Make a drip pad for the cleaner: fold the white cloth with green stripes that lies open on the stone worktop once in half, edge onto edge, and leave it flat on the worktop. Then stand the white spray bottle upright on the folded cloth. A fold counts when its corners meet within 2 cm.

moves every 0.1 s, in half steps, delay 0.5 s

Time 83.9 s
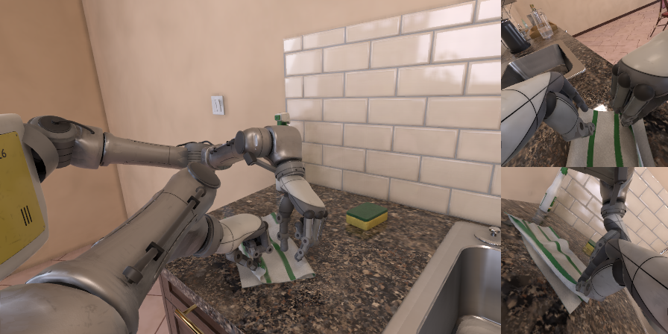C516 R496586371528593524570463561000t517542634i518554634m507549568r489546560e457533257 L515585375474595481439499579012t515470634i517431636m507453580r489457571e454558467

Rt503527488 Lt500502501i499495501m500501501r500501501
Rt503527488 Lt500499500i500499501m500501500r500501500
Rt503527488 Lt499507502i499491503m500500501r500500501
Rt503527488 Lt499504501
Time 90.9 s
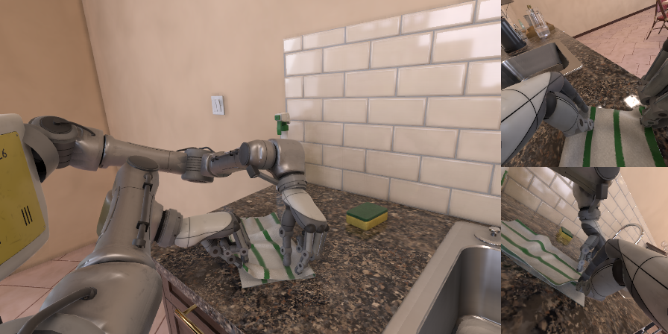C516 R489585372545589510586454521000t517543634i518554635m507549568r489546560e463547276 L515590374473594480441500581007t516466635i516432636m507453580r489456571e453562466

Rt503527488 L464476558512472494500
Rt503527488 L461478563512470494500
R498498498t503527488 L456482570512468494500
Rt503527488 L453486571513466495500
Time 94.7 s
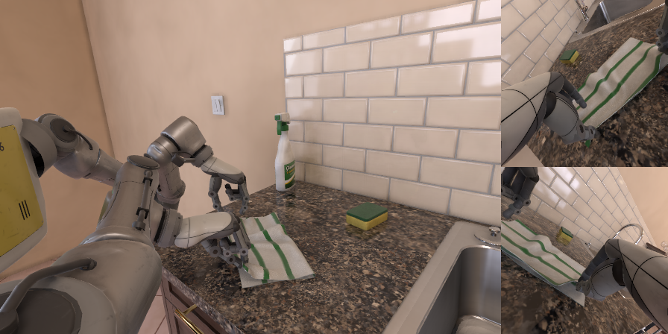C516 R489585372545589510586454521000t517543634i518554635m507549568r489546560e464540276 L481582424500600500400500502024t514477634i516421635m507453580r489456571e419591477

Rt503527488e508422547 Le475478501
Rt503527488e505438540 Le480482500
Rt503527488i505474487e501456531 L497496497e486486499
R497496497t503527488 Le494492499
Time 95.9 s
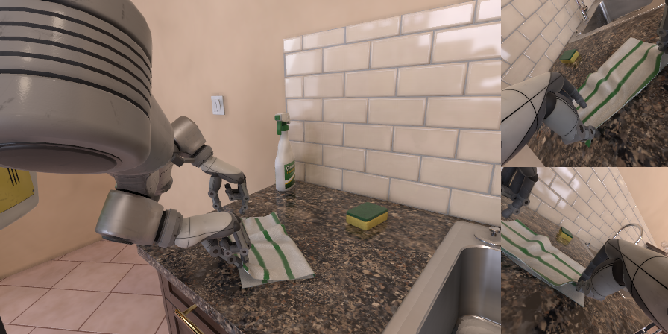C516 R489585372545589510586454521000t517543634i518554635m507549568r489546560e469500295 L481582424500600500400500502024t514477634i516421635m507453580r489456571e406580478

Rt503528487 L494502501t501495500i500503500
Rt503528487 L487510505500502502500i500504500
Rt503528487 L484516509499504504500t501495500i500504500
Rt503528487 L484518509t501496500i500504500
Rt503528487 L488520506502502502500i500504500
Rt503528487 L494520501i499504500
Rt503528487 L498514498t500495499i500505499
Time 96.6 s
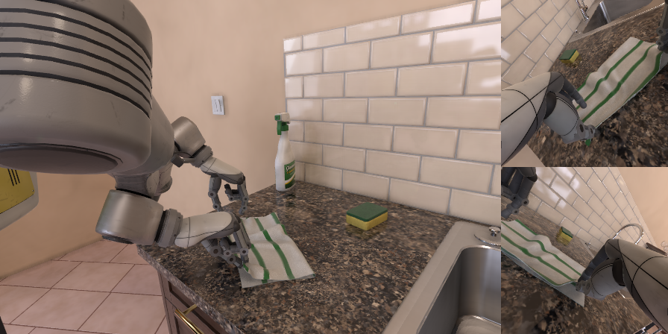C516 R489585372545589510586454521000t517543634i518554635m507549568r489546560e469500295 L480582424500600500400500503021t514475634i516423635m507453580r489456571e406580478

Rt503528487 Lt501486496i502514496m500500497r500500497
Rt503528487 Lt500499500i500502500m500500501r501500500
Rt503528487 Lt500494499i501507499m500500499r500500499
Rt503528487 Lt498508502i498492502m500500502r500500502
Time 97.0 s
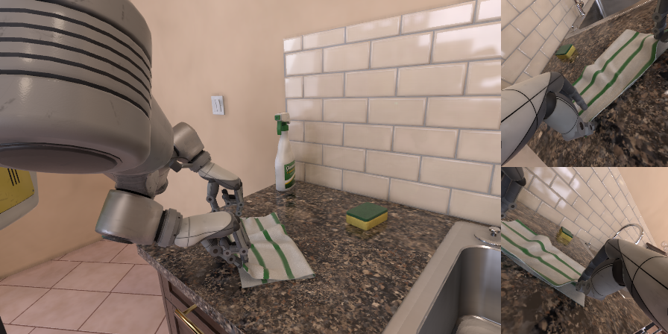C516 R489585372545589510586454521000t517543634i518554635m507549568r489546560e469500296 L477587426497600500400497505014t515470634i517427635m507453580r489456571e400581480

Rt503528487 Lt498509501i499491501
Rt503528487 L497498497
Rt503528487 L497502497498500498500
Rt503528487 L497504497
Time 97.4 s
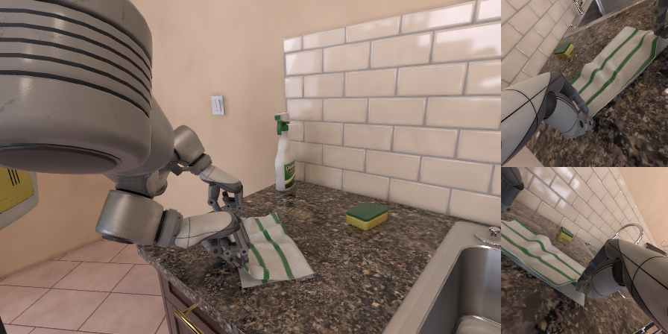C516 R489585372545589510586454521000t517543634i518554635m507549568r489546560e469500295 L478588426497600500400497505003t516463633i517435634m507453579r489456570e399582480

Rt503528487 L498506500
Rt503528487 L498506498
Rt503528487 L499506496
Rt503528487 L499504496
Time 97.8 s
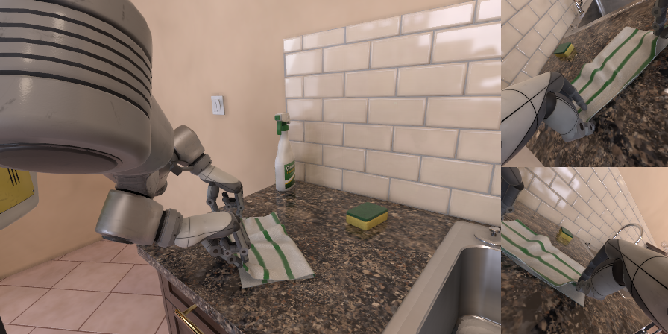C516 R489585372545589510586454521000t517543634i518554635m507549568r489546560e469500296 L477588426497600500400497505016t515472634i516427635m507453580r489456571e399582480

Rt503528487 L498502498
Rt503528487
Rt503528487
Rt503528487
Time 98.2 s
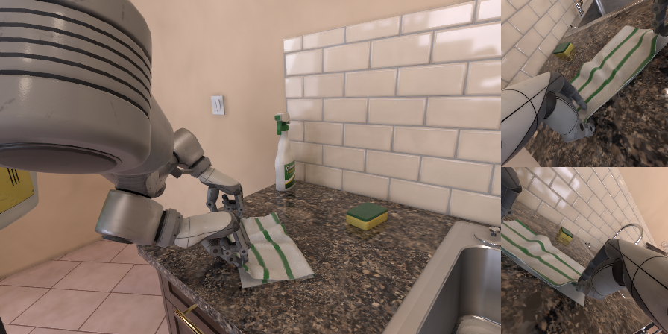C516 R489585372545589510586454521000t517543634i518554635m507549568r489546560e469500296 L477590426498600499400498505017t515473634i516426635m507453580r489456571e398582480

Rt503528487
Rt503528487
Rt503528487
Rt503528487 L496498499
Rt503528487
Rt503528487
Rt503528487
Rt503528487
Rt503528487
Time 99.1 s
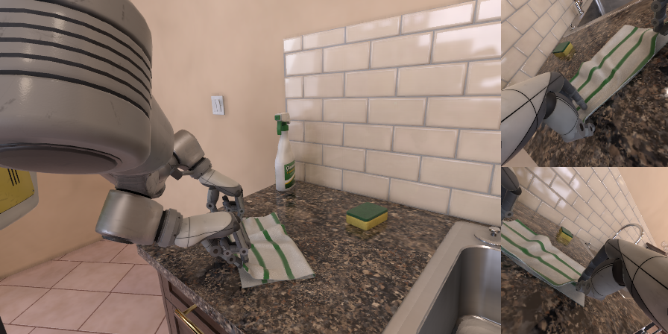C516 R489585372545589510586454521000t517543634i518554635m507549568r489546560e469500296 L478591426498600499400498505017t515473634i516426635m507453580r489456571e397583480

Rt503528487 L502500498500500498500
Rt503528487 L504500499501500496500t500498500i500502500
Rt503528487 L506500499501500496500t500496499i500503499
Rt503528487 L506500499t501490498i501509498m500500497r500500498
Rt503528487 Lt500498500i500502500m499500500r500501500
Rt503528487 Lt500494499i501506499m500500499r500500498
Rt503528487 L498498498t500491498i501509498m500500497r500500497
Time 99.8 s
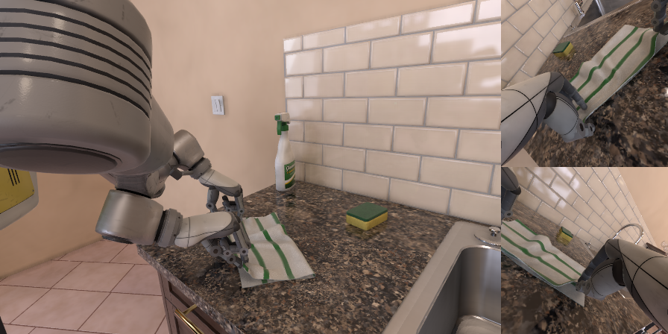C516 R489585372545589510586454521000t517543634i518554635m507549568r489546560e469500296 L478591426499600499400499505017t515473634i516426635m507453580r489456571e397583480

Rt503528487 Lt501482494i502518494
Rt503528487 Lt501481493i502518493m500500497r500500497
Rt503528487 Lt501485494i503514494m500500497r500500497
Rt503528487 Lt501483494i503515494m500500497r500500497
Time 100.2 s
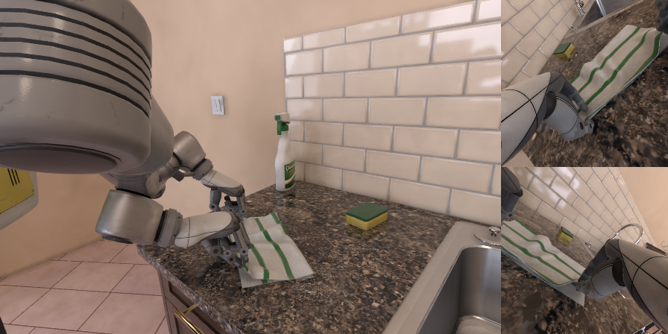C516 R489585372545589510586454521000t517543634i518554635m507549568r489546560e469500296 L479592426500600500400500505007t516466633i517432634m507453578r489457570e397583480

Rt503528487 Lt501483493i503516493m500500497r500499497
Rt503528487 Lt501482493i502517493m500500497r500499497
Rt503528487 Lt501481492i502519492m500500497r500499497
Rt503528487 L498500500t501481492m500500497
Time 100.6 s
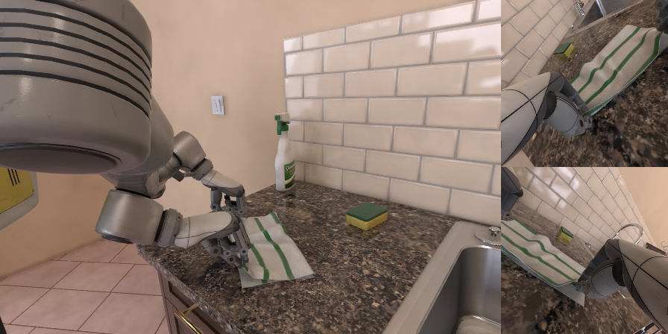C516 R489585372545589510586454521000t517543634i518554635m507549568r489546560e469500296 L479592426500600500400500505000t518457631i518442632m507453576r489456567e397583480

Rt503528487 Lt502480492i501519491m500499498r500499498
Rt503528487 Lt502480492i500520491m500499498
Rt503528487 L497498497t502479492m500499499r500498499
Rt503528487 Lt502478491m500499499
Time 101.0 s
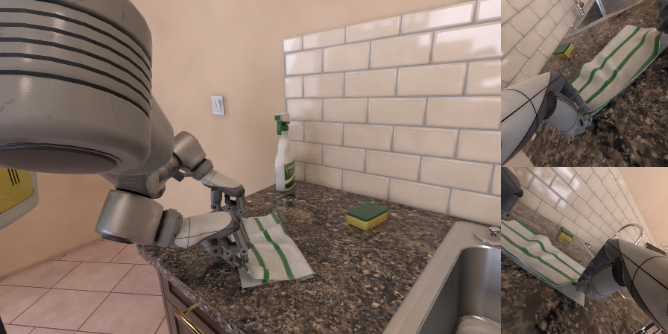C516 R489585372545589510586454521000t517543634i518554635m507549568r489546560e469500296 L479592426500600500400500505000t518457631i519441633m507453572r489456563e397583480

Rt503528487 Lt502477490i503521490
Rt503528487 Lt502477490
Rt503528487 Lt502477490
Rt503528487 Lt502476490
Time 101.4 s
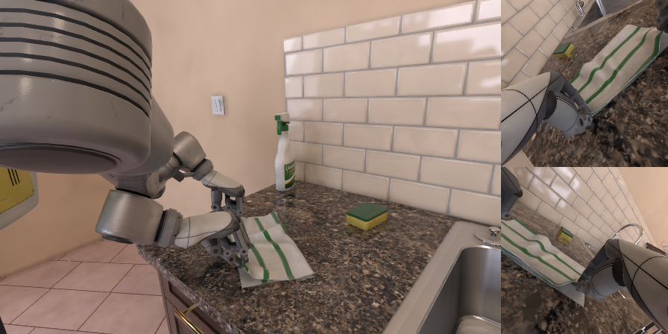C516 R489585372545589510586454521000t517543634i518554635m507549568r489546560e469500296 L479592426500600500400500505000t517457632i519442633m507452569r489455561e397583480

Rt503528487 Lt502476490
Rt503528487 Lt502476490i504522490
Rt503528487 Lt502476489i504522489
Rt503528487 Lt502476489
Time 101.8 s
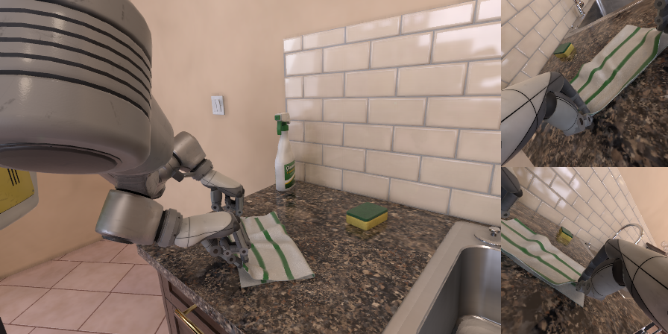C516 R489585372545589510586454521000t517543634i518554635m507549568r489546560e469500296 L479592426500600500400500505000t517457633i518443634m507451568r489453560e397583480

Rt503528487 Lt502476489i504523488
Rt503528487 Lt503476489
Rt503528487 Lt503476489
Rt503528487 Lt502476489
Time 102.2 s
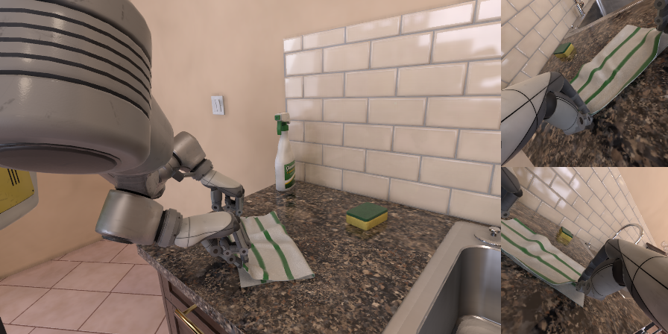C516 R489585372545589510586454521000t517543634i518554635m507549568r489546560e469500296 L479592426500600500400500505000t518456633i518443634m507451568r489453560e397583480

Rt503528487 Lt502476489
Rt503528487 Lt502476489
Rt503528487 Lt502476489
Rt503528487 Lt502476489
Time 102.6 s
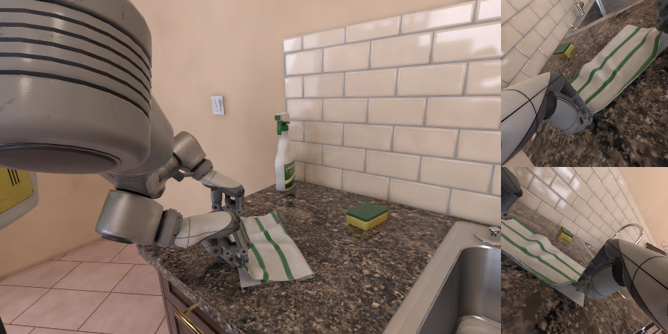C516 R489585372545589510586454521000t517543634i518554635m507549568r489546560e469500296 L479592426500600500400500505000t518456633i518443634m507451568r489453560e397583480

Rt503528487 Lt502476489
Rt503528487 Lt502476489
Rt503528487 Lt502476489
Rt503528487 Lt502476489
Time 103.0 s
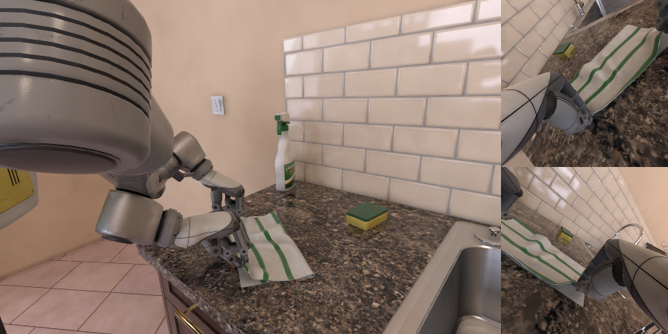C516 R489585372545589510586454521000t517543634i518554635m507549568r489546560e469500296 L479592426500600500400500505000t518456633i518443634m507451568r489453560e397583480

Rt503528487 Lt502476489
Rt503528487 Lt502476489
Rt503528487 Lt502476489i504523489
Rt503528487 Lt502476489
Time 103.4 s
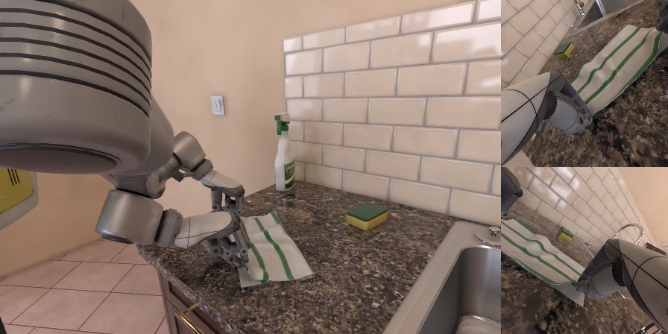C516 R489585372545589510586454521000t517543634i518554635m507549568r489546560e469500296 L479592426500600500400500505000t518456633i518443634m507451568r489453560e397583480

Rt503528487 Lt502476489
Rt503528487 Lt502475489
Rt503528487 Lt502475489
Rt503528487 Lt503475489
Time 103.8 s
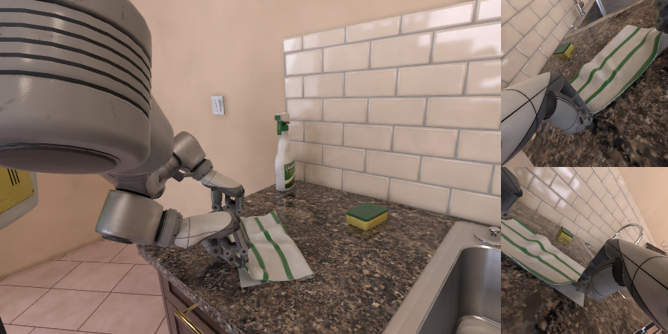C516 R489585372545589510586454521000t517543634i518554635m507549568r489546560e469500296 L479592426500600499400500505000t518456633i518443634m507451568r489453560e397583480

Rt503528487 Lt503475489i505524488
Rt503528487 Lt503475489
Rt503528487 Lt503475489i505524488
Rt503528487 Lt503475489
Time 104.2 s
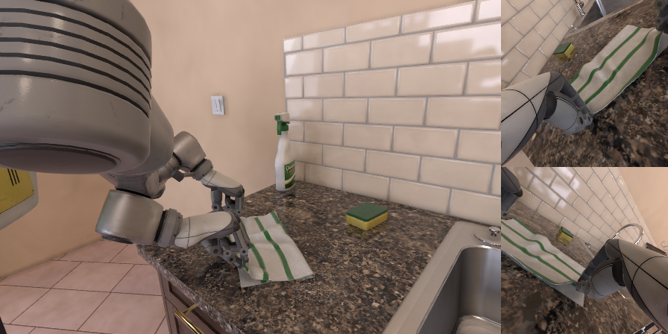C516 R489585372545589510586454521000t517543634i518554635m507549568r489546560e469500296 L479592426500600500400500505000t517456633i518443634m507451568r489453560e397583480

Rt503528487 Lt503475489
Rt503528487 Lt503474489
Rt503528487 Lt503474489
Rt503528487 Lt503474489
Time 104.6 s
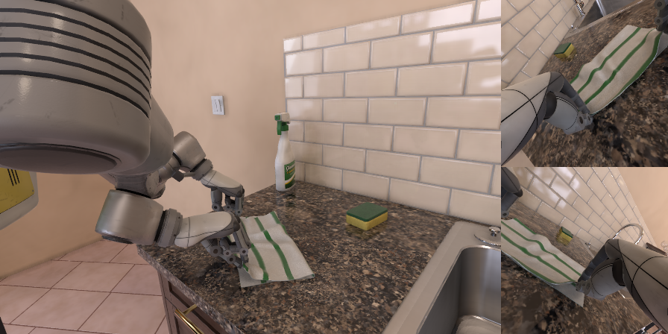C516 R489585372545589510586454521000t517543634i518554635m507549568r489546560e469500296 L479592426500600500400500505000t517456633i518443634m507451568r489453560e397583480

Rt503528487 Lt503474488
Rt503528487 Lt503474488i505525487
Rt503528487 Lt503474488
Rt503528487 Lt503474488
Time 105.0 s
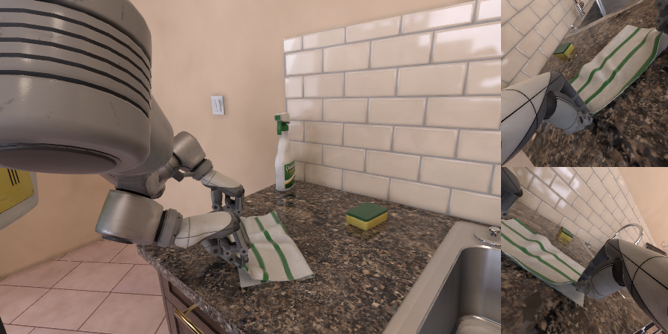C516 R489585372545589510586454521000t517543634i518554635m507549568r489546560e469500296 L479592426500600500400500505000t518456633i518443635m507451568r489453560e397583480

Rt503528487 Lt503475488
Rt503528487 Lt503475488
Rt503528487 Lt503475488
Rt503528487 Lt503475488
